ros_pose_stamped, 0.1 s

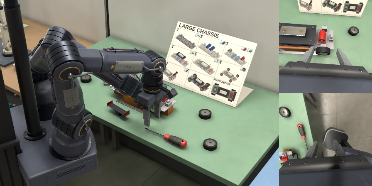R 310 -331 217, 0 0 -100, -93 -36 0, 48. L 465 -90 102, 67 25 -70, 34 -94 0, 70. Base. Camera -327 -1349 1101, 42 73 -54, 86 -51 -1
right_pose: {position: {x: 0.3100, y: -0.3309, z: 0.2172}, orientation: {x: 0.825, y: -0.566, z: -0.002, w: 0.000}}
right_gripper: {position: 0.0484}
left_pose: {position: {x: 0.4653, y: -0.0902, z: 0.1017}, orientation: {x: -0.908, y: -0.160, z: -0.381, w: 0.069}}
left_gripper: {position: 0.0701}
base: {forward: 0.0000, left: 0.0000, turn_left: 0.000}

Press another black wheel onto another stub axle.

right_pose: {position: {x: 0.3102, y: -0.3310, z: 0.2172}, orientation: {x: 0.825, y: -0.566, z: -0.001, w: 0.000}}
left_pose: {position: {x: 0.5063, y: -0.1093, z: 0.1159}, orientation: {x: -0.907, y: -0.130, z: -0.395, w: 0.059}}
left_gripper: {position: 0.0761}
base: {forward: 0.0001, left: 0.0001, turn_left: 0.000}
